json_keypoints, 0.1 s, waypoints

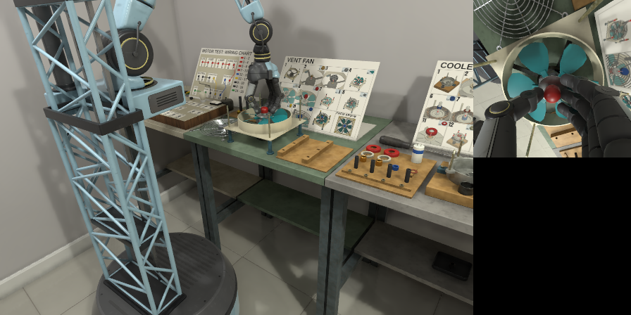R 452 -246 931, -1 0 -100, 86 -50 -1, 29, tips 0 -27 176, 30 23 178, 0 25 178, -30 22 178. Camera -541 -923 1322, 68 58 -45, 61 -79 -8
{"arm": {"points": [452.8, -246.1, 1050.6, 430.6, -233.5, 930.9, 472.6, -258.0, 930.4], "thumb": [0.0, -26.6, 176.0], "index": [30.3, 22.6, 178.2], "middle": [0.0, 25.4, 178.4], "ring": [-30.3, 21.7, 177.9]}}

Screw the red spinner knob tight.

{"arm": {"points": [452.9, -246.3, 1050.4, 438.7, -237.8, 930.6, 464.7, -254.0, 930.3], "thumb": [0.0, -1.1, 165.5], "index": [30.3, 10.5, 173.2], "middle": [0.0, 9.2, 173.1], "ring": [-30.3, 9.3, 172.9]}}
